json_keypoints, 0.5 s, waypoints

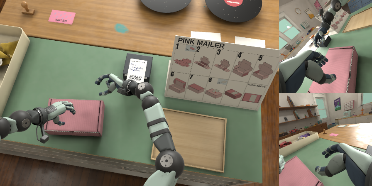R 651 -102 123, -27 84 -48, 96 29 -3, 39, tips 13 14 104, 20 65 106, 5 65 105, -8 34 56. L 525 17 120, -3 -23 -97, -78 61 -12, 44, tips 13 -11 104, 18 -67 105, 3 -68 105, -10 -68 102. Base. Camera 224 -263 1100, 38 0 -92, 1 -100 1
{"right": {"points": [683.5, -202.0, 180.5, 623.1, -110.1, 124.1, 679.5, -93.0, 122.4], "thumb": [12.7, 13.6, 104.3], "index": [19.8, 65.3, 105.7], "middle": [4.8, 65.0, 105.5], "ring": [-8.2, 33.9, 55.5]}, "left": {"points": [528.5, 44.6, 237.1, 499.9, 36.7, 116.5, 549.4, -2.4, 124.1], "thumb": [12.5, -11.5, 104.3], "index": [17.8, -67.5, 105.3], "middle": [3.2, -67.8, 104.9], "ring": [-10.3, -68.3, 102.0]}, "base": [0.0, 0.0, 0.000]}

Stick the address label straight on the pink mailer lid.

{"right": {"points": [671.4, -229.8, 162.5, 621.6, -121.6, 129.6, 678.9, -115.8, 115.5], "thumb": [12.8, 13.7, 104.4], "index": [19.8, 65.5, 105.7], "middle": [4.8, 65.2, 105.5], "ring": [-8.2, 33.9, 55.4]}, "left": {"points": [535.1, 46.7, 238.6, 507.3, 43.9, 117.6, 554.4, 1.7, 124.5], "thumb": [12.6, -10.9, 104.3], "index": [17.8, -67.7, 105.3], "middle": [3.2, -68.0, 104.8], "ring": [-10.3, -68.1, 101.9]}}
